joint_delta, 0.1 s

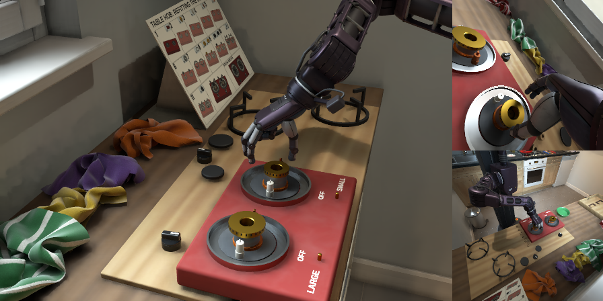R joints 107 45 -117 114 58 -59 78, 528 -131 120, 0 0 -100, 100 6 0, 61, tips 13 3 105, 20 76 105, 5 76 105, -8 34 55, -18 32 50. Torso joints 586. Base. Camera 612 681 586, 0 -87 -49, -100 0 0

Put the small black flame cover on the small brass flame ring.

R508511491423549547409502t500499500i500501500m500501500r500499501l500500500 B500500500
